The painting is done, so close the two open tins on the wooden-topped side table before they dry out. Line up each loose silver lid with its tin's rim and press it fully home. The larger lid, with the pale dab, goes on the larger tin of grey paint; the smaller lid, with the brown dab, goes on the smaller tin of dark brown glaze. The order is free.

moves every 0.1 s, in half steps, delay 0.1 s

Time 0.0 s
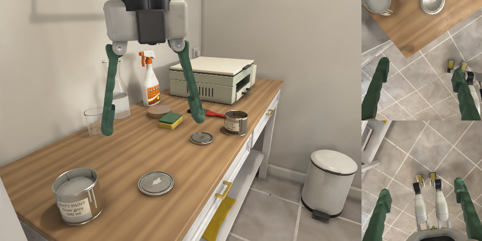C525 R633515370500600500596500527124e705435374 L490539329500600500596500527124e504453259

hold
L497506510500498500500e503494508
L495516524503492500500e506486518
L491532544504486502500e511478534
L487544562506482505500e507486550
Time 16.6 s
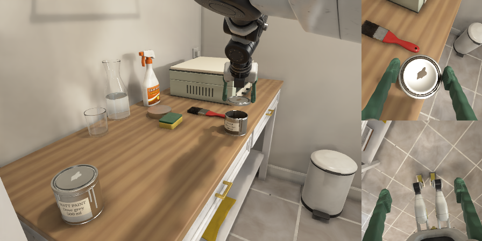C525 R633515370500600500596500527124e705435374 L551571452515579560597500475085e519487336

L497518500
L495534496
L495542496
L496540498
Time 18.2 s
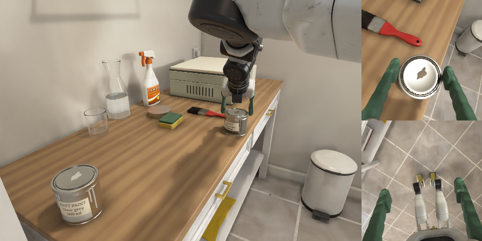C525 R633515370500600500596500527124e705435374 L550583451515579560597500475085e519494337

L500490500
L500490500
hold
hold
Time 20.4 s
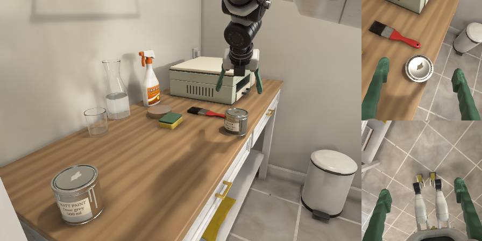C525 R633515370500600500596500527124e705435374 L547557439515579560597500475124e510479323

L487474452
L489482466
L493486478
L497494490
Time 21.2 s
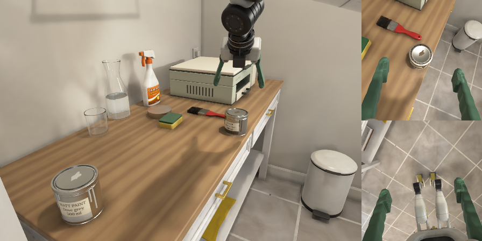C525 R633515370500600500596500527124e705435374 L544551429515579559597500475124e506476315

hold
hold
hold
hold
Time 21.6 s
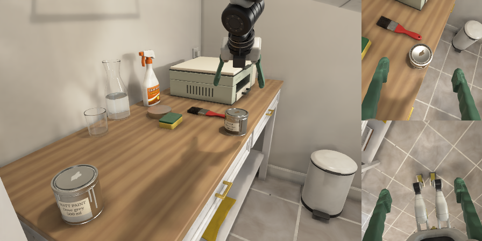C525 R633515370500600500596500527124e705435374 L544551429515579559597500475124e506476315

hold
hold
hold
hold
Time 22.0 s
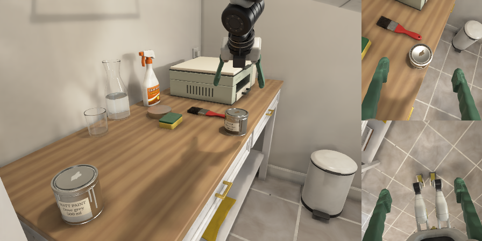C525 R633515370500600500596500527124e705435374 L544551429515579559597500475124e506476315

done
